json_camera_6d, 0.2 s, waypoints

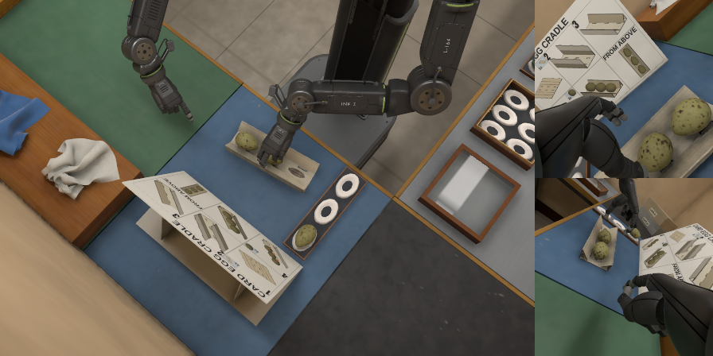R -245 -192 1459, 0 31 95, 59 77 -25, 0, tips 27 66 79, 24 92 102, 5 34 54, -8 32 49, -18 31 46. L 11 -71 1426, -1 31 95, 59 -76 26, 64, tips 13 -1 105, 20 -77 105, 5 -77 105, -9 -34 56, -18 -32 50. Base. Camera 1419, 1 -31 -95
{"right": {"position": [-0.245, -0.192, 1.459], "rotation": [0.806, -0.563, 0.186, 0.593, 0.766, -0.248], "gripper": 0.000, "thumb": [0.027, 0.066, 0.079], "index": [0.024, 0.092, 0.102], "middle": [0.005, 0.034, 0.054], "ring": [-0.008, 0.032, 0.049], "little": [-0.018, 0.031, 0.046]}, "left": {"position": [0.011, -0.071, 1.426], "rotation": [-0.804, -0.566, 0.181, 0.594, -0.762, 0.258], "gripper": 0.064, "thumb": [0.013, -0.001, 0.105], "index": [0.020, -0.077, 0.105], "middle": [0.005, -0.077, 0.105], "ring": [-0.009, -0.034, 0.056], "little": [-0.018, -0.032, 0.050]}, "base": [0.000, 0.000, 0.000]}

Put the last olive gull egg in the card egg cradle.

{"right": {"position": [-0.245, -0.192, 1.459], "rotation": [0.806, -0.563, 0.186, 0.593, 0.766, -0.248], "gripper": 0.000, "thumb": [0.027, 0.066, 0.079], "index": [0.024, 0.092, 0.102], "middle": [0.005, 0.033, 0.054], "ring": [-0.008, 0.031, 0.049], "little": [-0.018, 0.032, 0.045]}, "left": {"position": [0.022, -0.049, 1.398], "rotation": [-0.650, -0.723, 0.236, 0.760, -0.616, 0.207], "gripper": 0.064, "thumb": [0.013, -0.001, 0.105], "index": [0.020, -0.077, 0.105], "middle": [0.005, -0.077, 0.105], "ring": [-0.009, -0.034, 0.055], "little": [-0.018, -0.032, 0.050]}, "base": [0.000, 0.000, 0.000]}
